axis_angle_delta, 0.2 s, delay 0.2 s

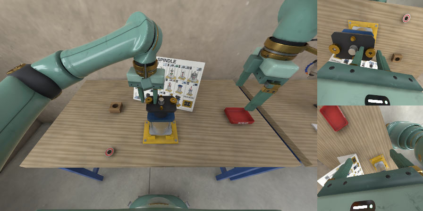R 420 -277 318, 0 0 -100, -97 26 0, 110. L 451 38 259, 0 0 -100, 12 99 0, 37. Base. Head 0 48. Camera 164 0 545, 67 0 -74, 0 -100 0

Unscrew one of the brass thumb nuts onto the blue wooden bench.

right position: 0.0 0.0 0.0
left position: 0.0 0.0 0.0; rotation: 0.00 0.00 -1.00 51.6
base: 0.0 0.0 0.0
